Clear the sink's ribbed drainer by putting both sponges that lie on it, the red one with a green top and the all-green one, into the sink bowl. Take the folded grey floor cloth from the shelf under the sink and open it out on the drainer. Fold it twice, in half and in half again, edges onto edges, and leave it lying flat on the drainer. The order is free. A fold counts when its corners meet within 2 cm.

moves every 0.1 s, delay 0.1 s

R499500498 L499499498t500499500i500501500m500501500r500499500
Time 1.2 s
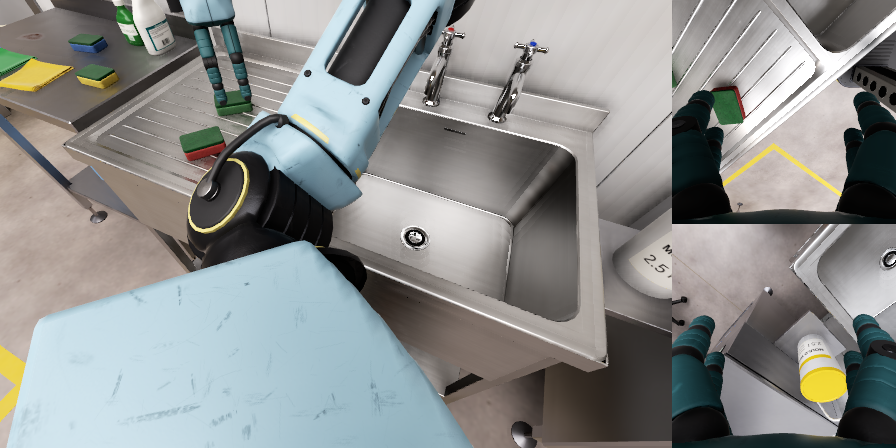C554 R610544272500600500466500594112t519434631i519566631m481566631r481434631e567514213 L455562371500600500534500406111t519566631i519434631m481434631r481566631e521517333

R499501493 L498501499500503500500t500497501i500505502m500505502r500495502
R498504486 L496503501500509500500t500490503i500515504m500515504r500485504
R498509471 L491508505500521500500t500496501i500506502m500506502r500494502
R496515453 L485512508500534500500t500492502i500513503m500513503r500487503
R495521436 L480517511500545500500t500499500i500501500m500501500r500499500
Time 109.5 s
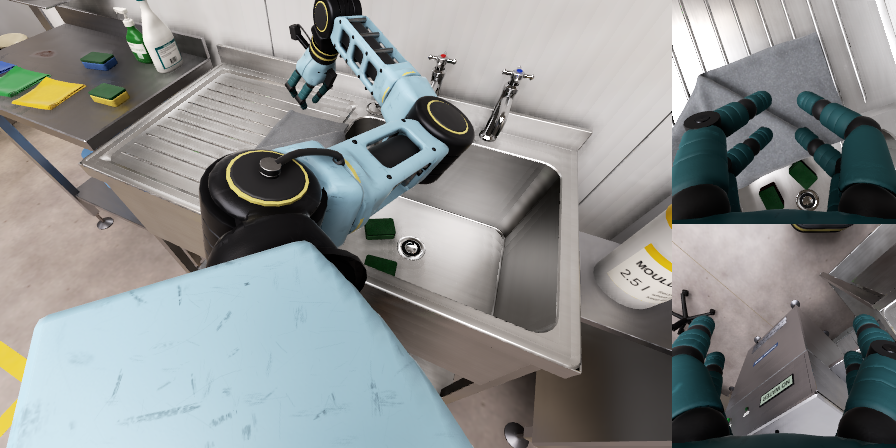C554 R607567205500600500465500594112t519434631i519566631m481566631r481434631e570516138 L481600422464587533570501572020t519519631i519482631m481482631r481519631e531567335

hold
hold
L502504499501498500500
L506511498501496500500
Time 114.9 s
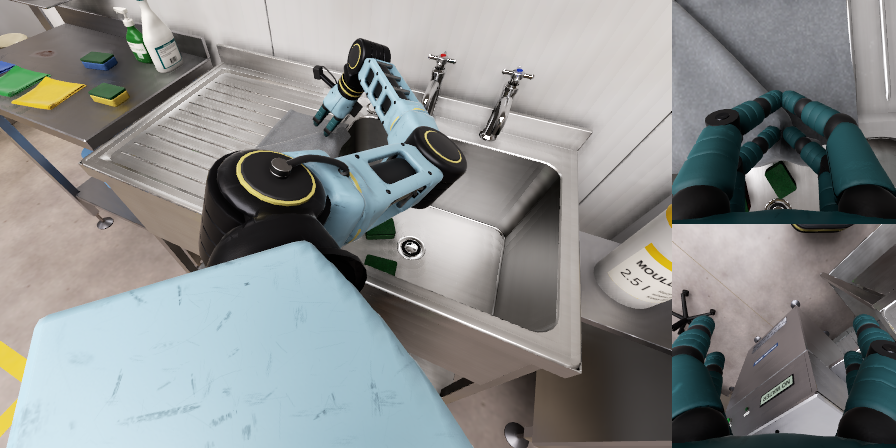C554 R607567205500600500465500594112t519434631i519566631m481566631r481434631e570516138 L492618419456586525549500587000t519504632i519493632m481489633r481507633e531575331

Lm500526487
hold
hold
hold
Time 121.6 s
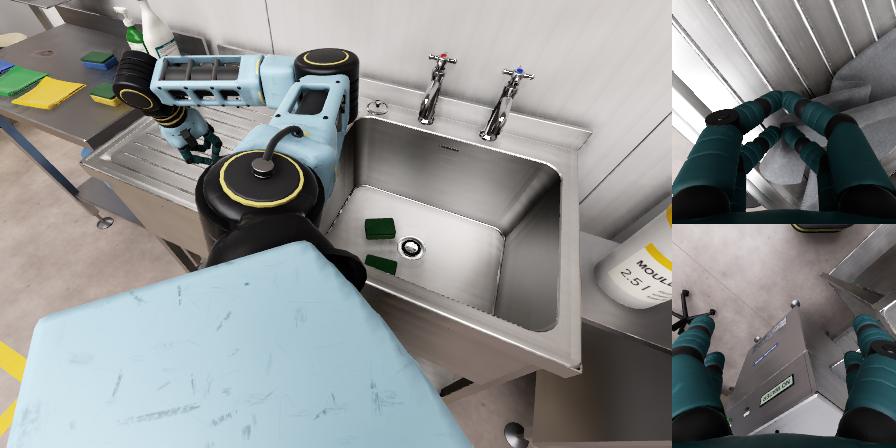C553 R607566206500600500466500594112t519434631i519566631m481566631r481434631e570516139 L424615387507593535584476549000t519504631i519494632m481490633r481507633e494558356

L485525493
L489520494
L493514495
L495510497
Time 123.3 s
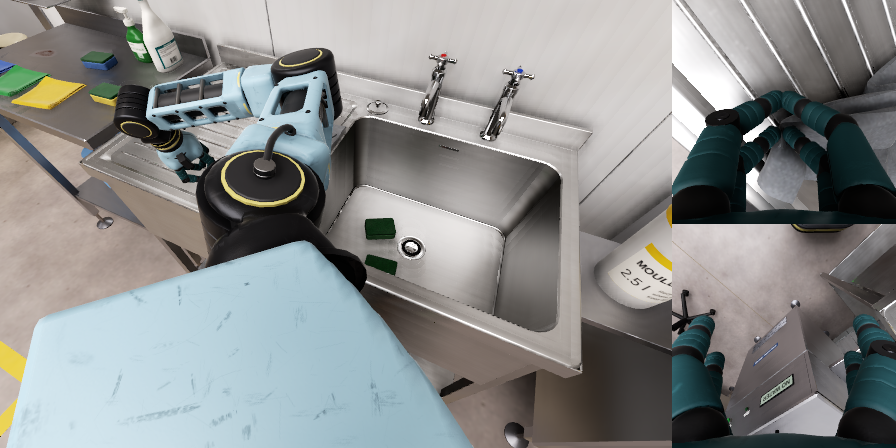C554 R608570206500600500466500594112t519434631i519566631m481566631r481434631e571519139 L421629385507593535584476548000t519504631i519494632m481490633r481507633e491562357

Lt500518500i500484499m500488498r500515498
Lt500519500i500481500m500485499r500518499
Lm500485500r500518500
Li500492500m500493500r500509500
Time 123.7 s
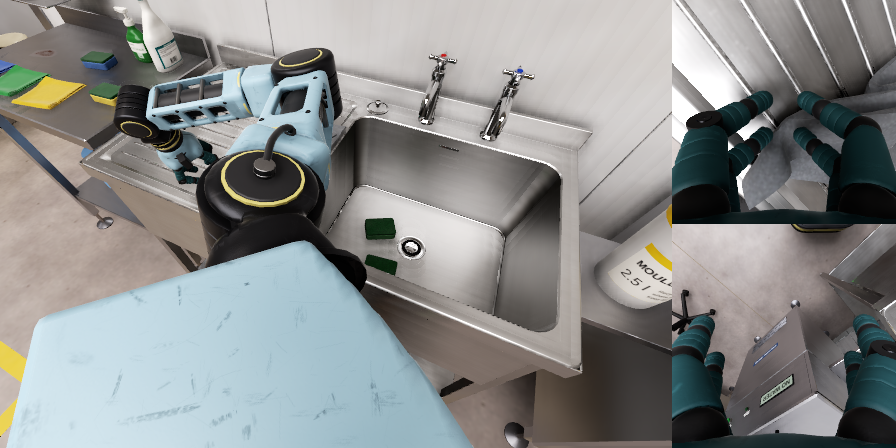C554 R608570206500600500466500594112t519434631i519566631m481566631r481434631e571519139 L421629385507594535584476548028t519523631i519478631m481477631r481522631e491562357

Lr500503500
hold
L500495499r500499500
L500490499
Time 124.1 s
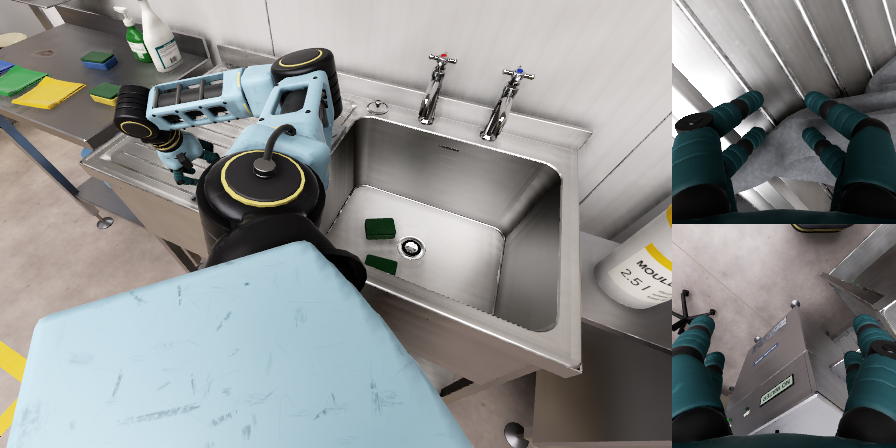C554 R608570206500600500466500594112t519434631i519566631m481566631r481434631e571519139 L421629385507594535584476548033t519525631i519475631m481475631r481525631e491562357

L500478499
L500466499
L504456503500499500500
L511450508500499501500e515501498
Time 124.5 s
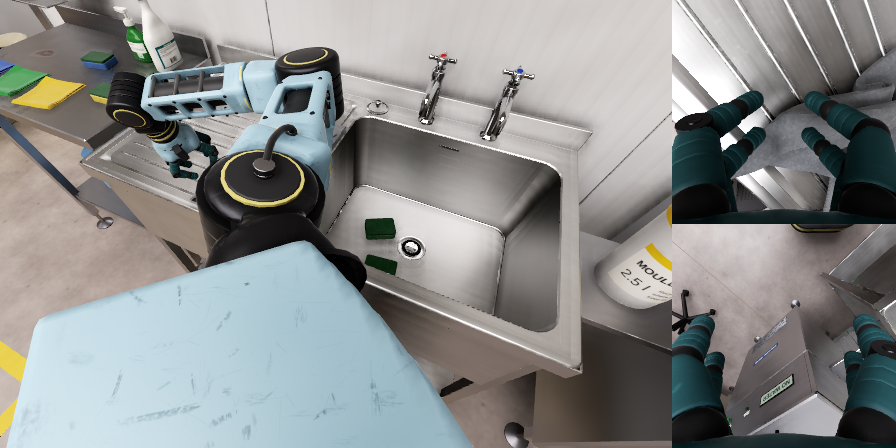C554 R608570206500600500466500594112t519434631i519566631m481566631r481434631e571519139 L422620385507594535584476548033t519525631i519475631m481475631r481525631e493562357

L524447519501497504500
L537446530502494507500
L549448539502492509500
L556451544503491510500
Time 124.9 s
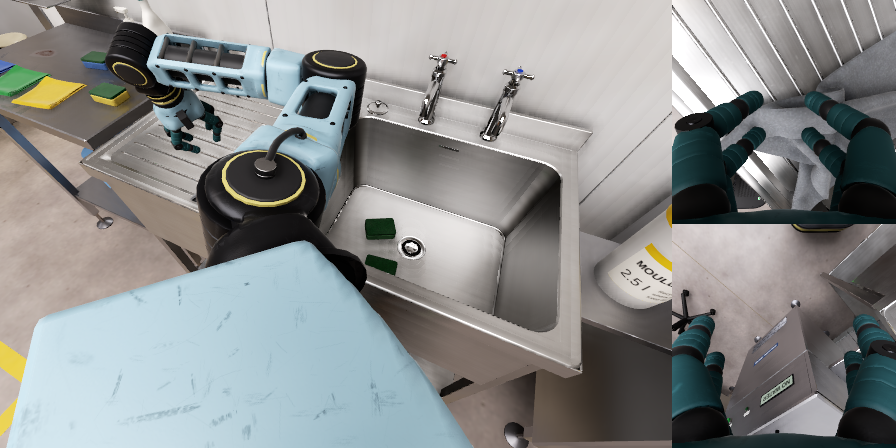C554 R608570206500600500466500594112t519434631i519566631m481566631r481434631e571519139 L431604393499594535583481553033t519525631i519475631m481475631r481525631e505563354

L561456547503490510500
L564461549503490510500t500497500i500504500m500503500r500496500
L567468550503491510500t500497499i500505499m500504499r500495499
L570475550503491510500t500498500i500503500m500502500r500498500
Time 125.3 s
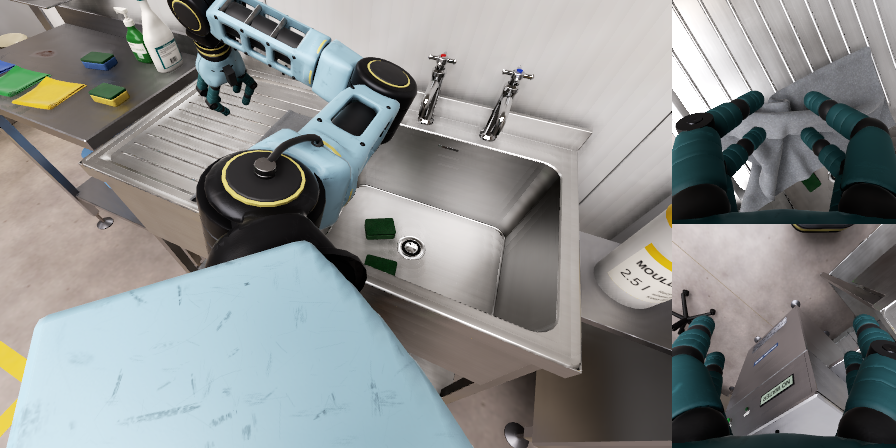C553 R607566206500600500466500594112t519434631i519566631m481566631r481434631e570516139 L447588408484592536578489562029t519523631i519478631m481477631r481522631e517560348

L572482549503491510500t500497500i500505499m500505499r500495499e526509482
L573487549503491510500t500499500i500502500m500501500r500498500e518508486
L571491547503492510500t500499500i500503500m500502500r500497500e511505491
L568493545503493509500t500494499i500509498m500509498r500491498e504501496
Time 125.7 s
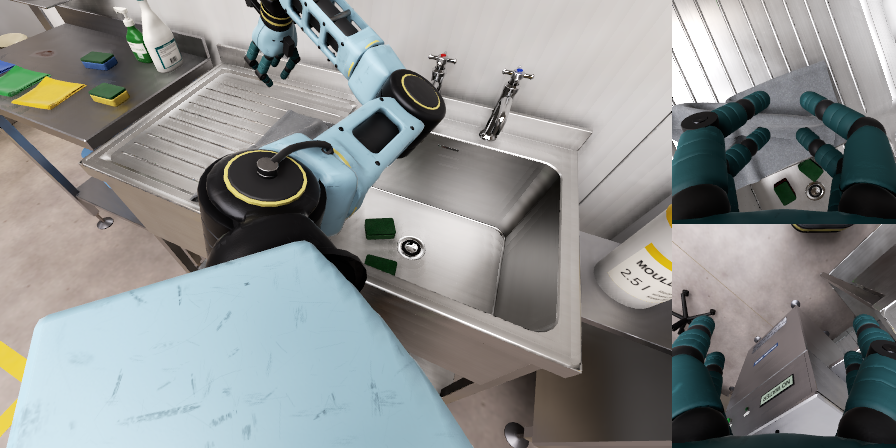C553 R607566206500600500466500594112t519434631i519566631m481566631r481434631e570515139 L469582423470588536572497569023t519521631i519481631m481479630r481519631e523562343

L556495537503494507500t500499500i500501500m500501500r500499500e500496500
L542497527503496505500t500495499i500508498m500508498r500492498
L525498516502498503500t500501501i500496501m500498501r500504501
hold
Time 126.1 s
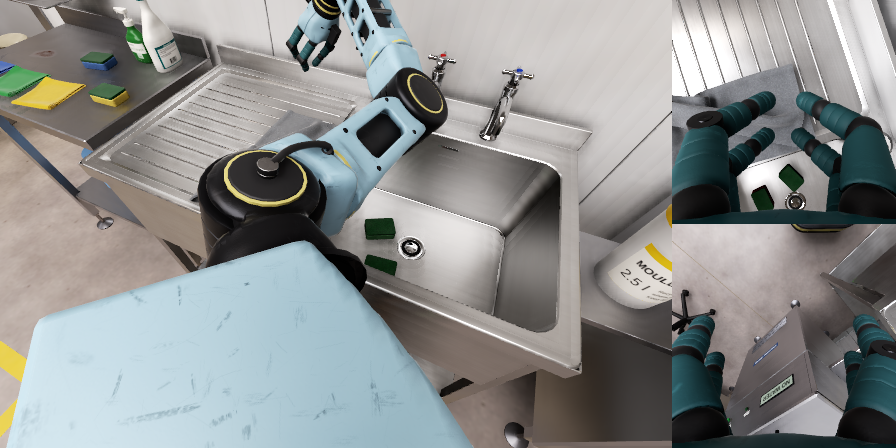C554 R607567205500600500465500594112t519434631i519566631m481566631r481434631e570516138 L484582432461585535568500573014t519517630i519487630m481485629r481514630e523561343

hold
Lm500498501
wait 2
R499501499 L499500499
R499505499e501505501 L499504499e500506500
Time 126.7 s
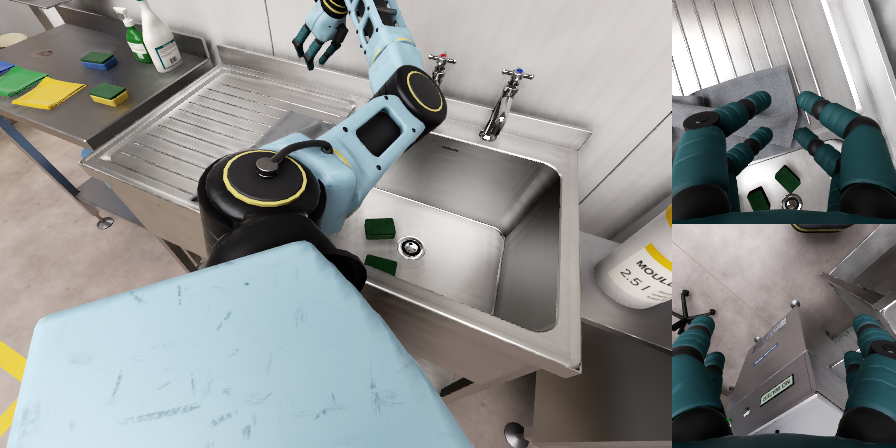C554 R607567205500600500465500594112t519434631i519566631m481566631r481434631e570516138 L485582433461585536568500573020t519518631i519482631m481482631r481518631e523561343

R499512499e501512501 L499511498e500513500
R499520498e501520501 L499520498e500521500
R500528498e501526500 L500528498e500527499
R500531499e501528500 L500530499e500529500
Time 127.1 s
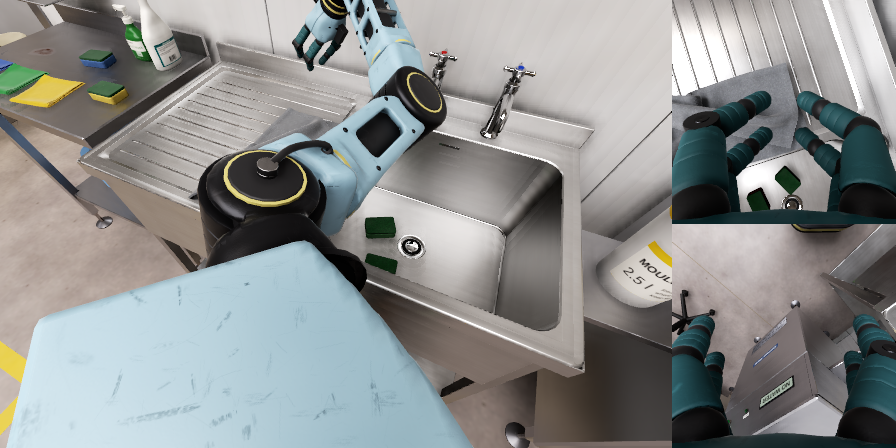C554 R605567201500600500465500594112t519434631i519566631m481566631r481434631e568517134 L483582429461585536568500573020t519518631i519482631m481482631r481519631e521562339

R499532499e501529501 L500531499e500529500
R499530499e501529501 L499529499e500529500
R499529498e501529501 L499528499e500528500
R499528498e501528501 L499527498e500528500
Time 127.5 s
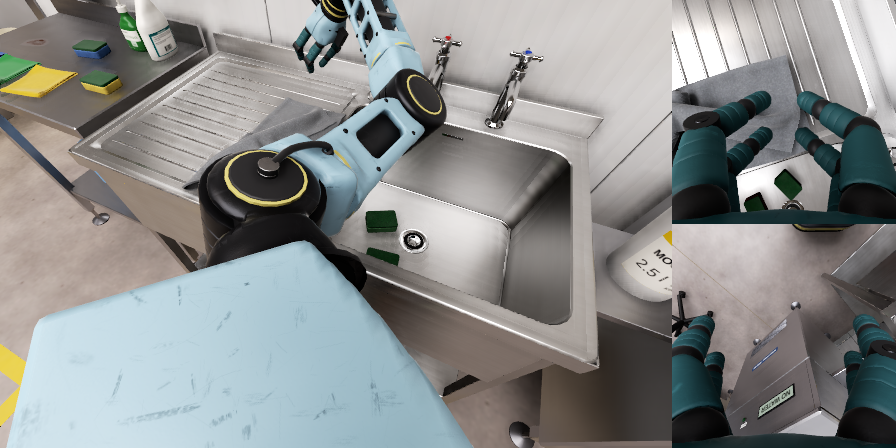C553 R606571203500600500467500594112t519434631i519566631m481566631r481434631e569520136 L488586433462585536569500572020t519518631i519482631m481482631r481519631e524565342

R499527498e501527501 L499526498e500527500
R499525499e500526501 L499525498e500526500
R499525499e500527501 L499525499e500526501
R499528499e501528501 L499527499e500528501
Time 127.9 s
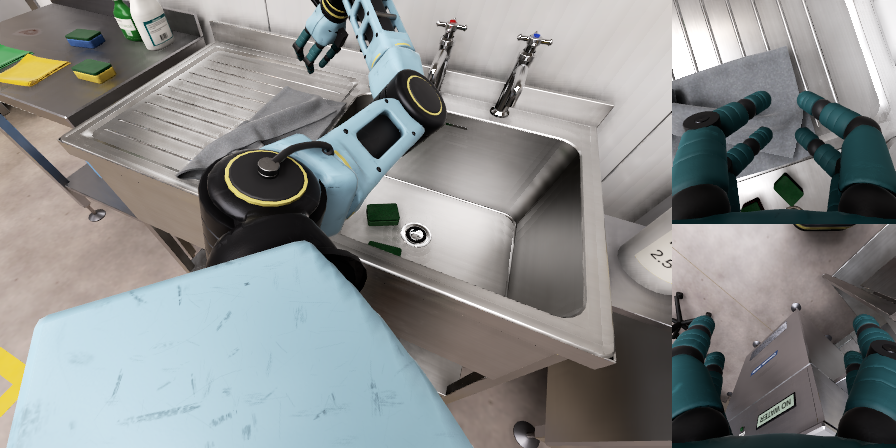C554 R605571206500600500466500594112t519434631i519566631m481566631r481434631e569520138 L485586434461585536569500573020t519518631i519482631m481482631r481519631e522565344

R499528499e501528501 L499527499e499528500
R500526499e501527501 L500525499e500527500
R500521499e500525502 L500520499e499524501
Re499518502 L500513499e499517501
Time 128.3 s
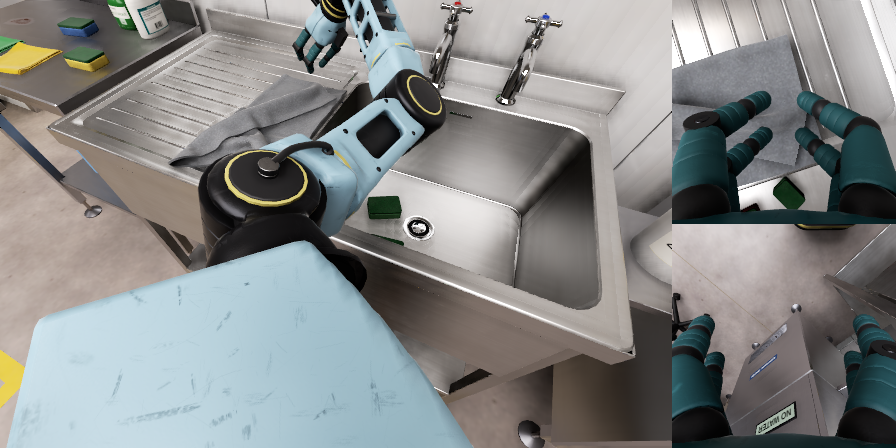C553 R607572205500600500466500594112t519434631i519566631m481566631r481434631e570521138 L486587434461585536569500573020t519518631i519482631m481482631r481519631e523566343

R499507499
hold
hold
hold
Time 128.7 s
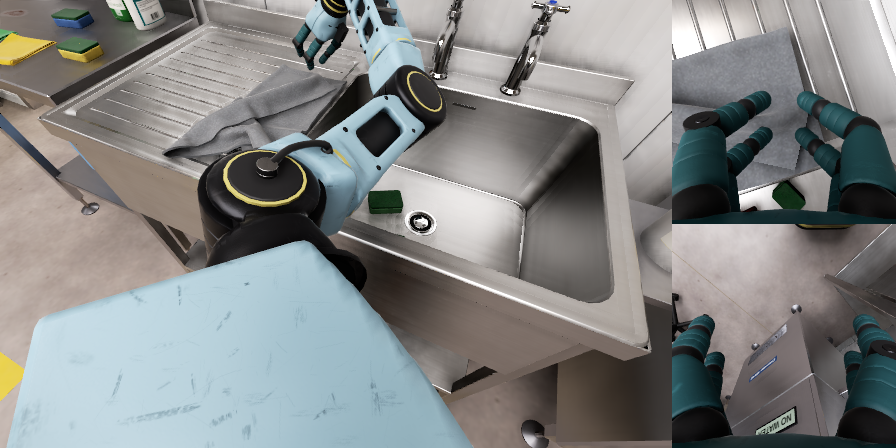C553 R607567207500600500465500594112t519434631i519566631m481566631r481434631e571516140 L486582435461585536568500573020t519518631i519482631m481482631r481519631e523561345

hold
L500501498
L501503497500501499500
L502504496500503499500
L502505496500504499500
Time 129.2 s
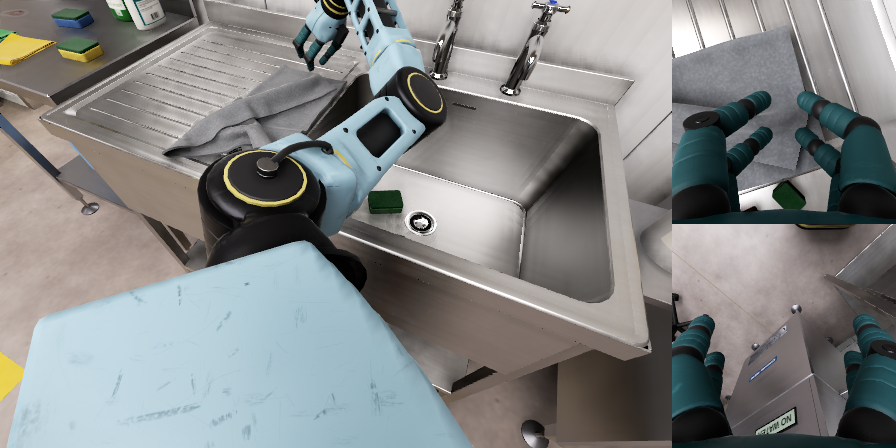C553 R607567207500600500465500594112t519434631i519566631m481566631r481434631e571516140 L486583435462585536569500573020t519518631i519482631m481482631r481519631e524562345

L502505496499504500500
L502506496499504500500
L503506496499504500500
L503506496
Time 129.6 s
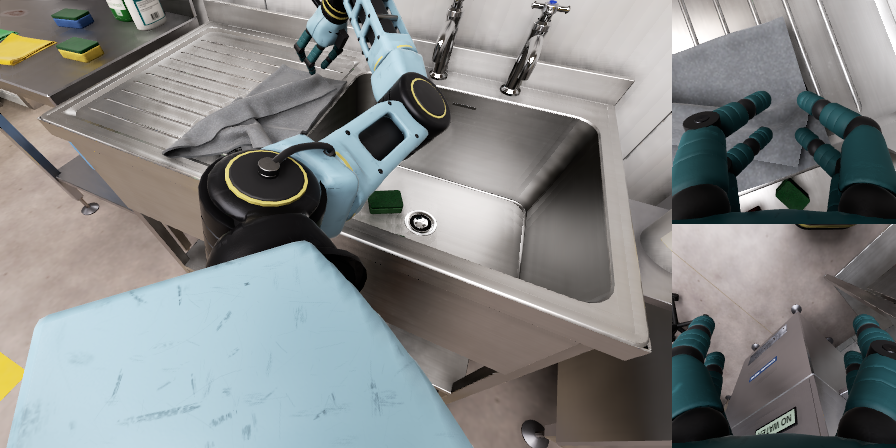C553 R607567207500600500465500594112t519434631i519566631m481566631r481434631e571516140 L487585434464585537572500569020t519518631i519482631m481482631r481519631e525563344

L503506496500503499500
L502506496500504499500
L502506496499504499500
L502506496499504499500
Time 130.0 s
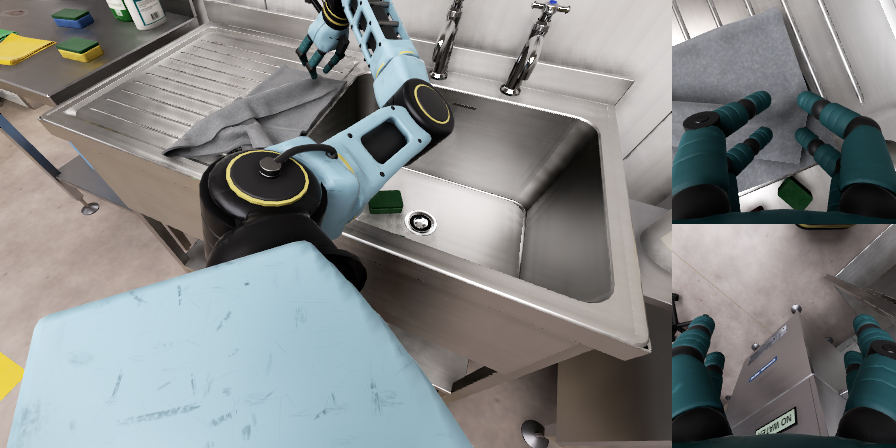C553 R607567207500600500465500594112t519434631i519566631m481566631r481434631e571516140 L488587433466586539575500566020t519518631i519482631m481482631r481519631e526564342

L502506496499504499500
L502506497
L502506497500504500500
L502506497500504500500
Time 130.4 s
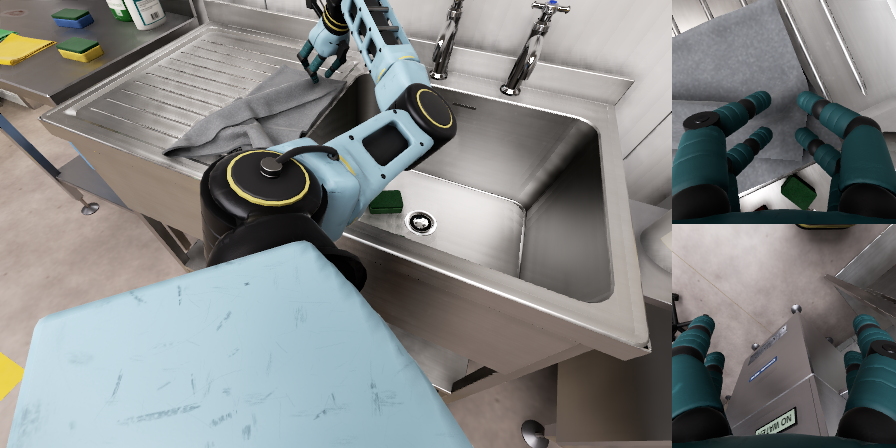C553 R607567207500600500465500594112t519434631i519566631m481566631r481434631e571516140 L489589432468586539577500563020t519518631i519482631m481482631r481519631e527565341

L503506497
L502506497499502499500
L501506497
L500506498
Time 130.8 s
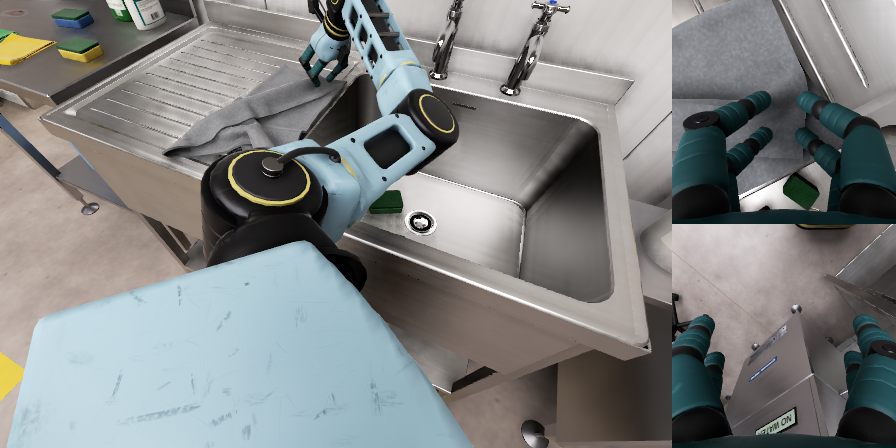C553 R605567204500600500466500594112t519434631i519566631m481566631r481434631e568517137 L490592430470587540580500560020t519518631i519482631m481482631r481519631e527567338

L500506498
L500506499
L500506499
L499506499
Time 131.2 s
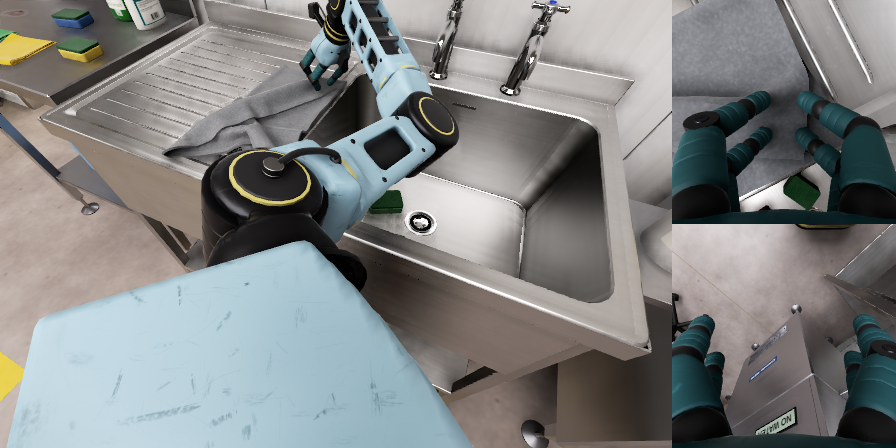C553 R607567207500600500465500594112t519434631i519566631m481566631r481434631e571516140 L490594432470587539579500561020t519518631i519482631m481482631r481519631e528567340

L499506499
L499506499
L500507499
L499499499
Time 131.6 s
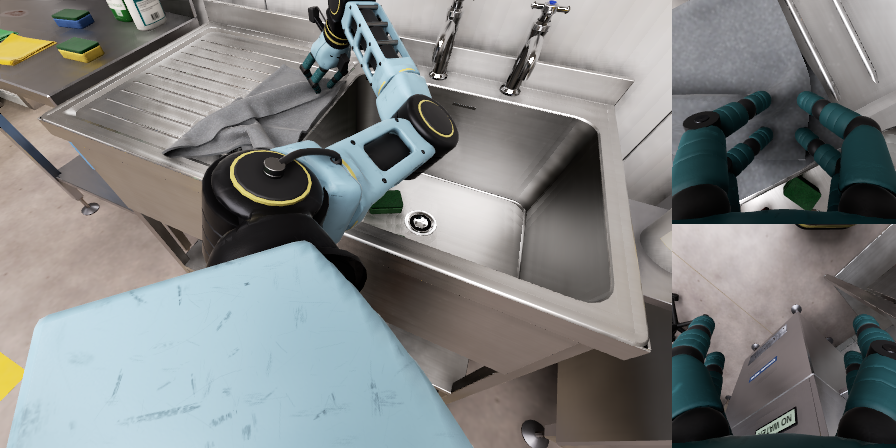C553 R605567204500600500466500594112t519434631i519566631m481566631r481434631e568517138 L490595430470587540580500560020t519518631i519482631m481482631r481519631e527568338

L500498500
Lm500499501r500500501
hold
Lm500499500
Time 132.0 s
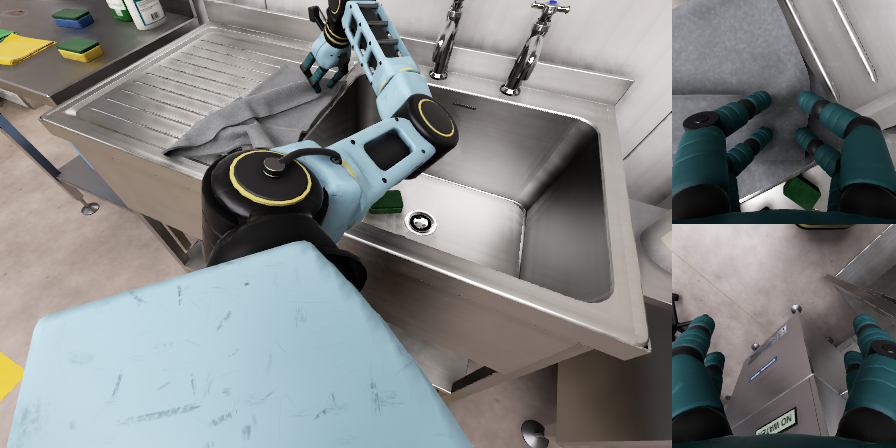C553 R605567204500600500466500594112t519434631i519566631m481566631r481434631e568517138 L490595430470587539580500560020t519518631i519482631m481482631r481518631e527568338

Lm500499500
hold
L499499499
Lt500495500i500505500m500505500r500495500
hold
Lt500494500m500505500r500494500
Lt500494500i500505500m500505500r500494500
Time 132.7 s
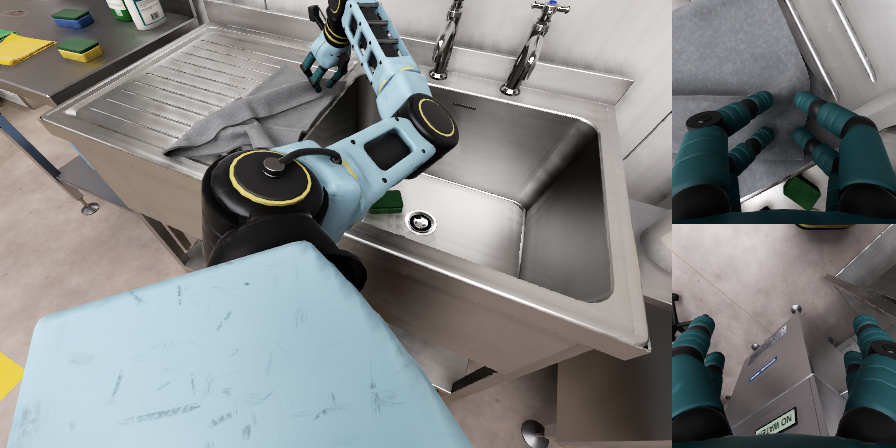C553 R605567204500600500466500594112t519434631i519566631m481566631r481434631e568517138 L490594430470587539580500560013t519514631i519485631m481485631r481515631e527568338

Lt500494500i500505500m500505500r500494500
Lt500494500i500505500m500506500r500494500
Lt500494499i500505500m500506499r500493499
Lt500494500i500505500m500507499r500493499
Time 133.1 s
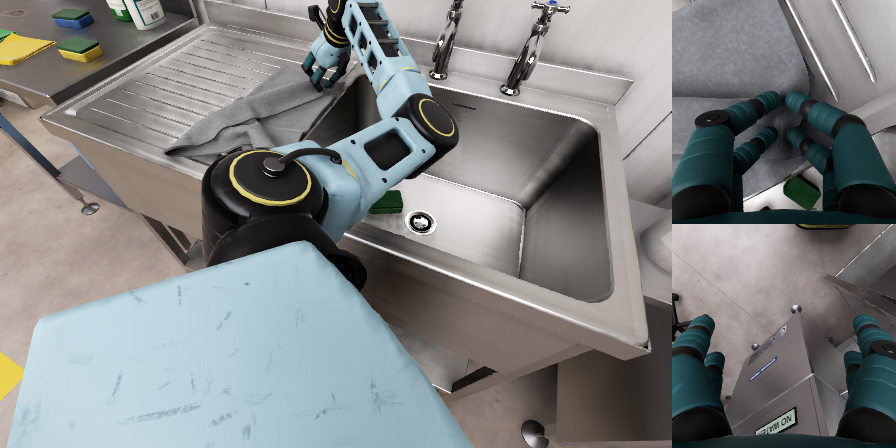C553 R605567204500600500466500594112t519434631i519566631m481566631r481434631e568517138 L490594430470587539580500560000t519507631i519490631m481487632r481510632e527568338

L499496500t500495500i500505500m500507499r500493499
L499488500501501500500t500495500i500506500m500507499r500493499
L499480500i500507499m500508499r500492499
L499475499501501501500i500509499m500503499r500496499
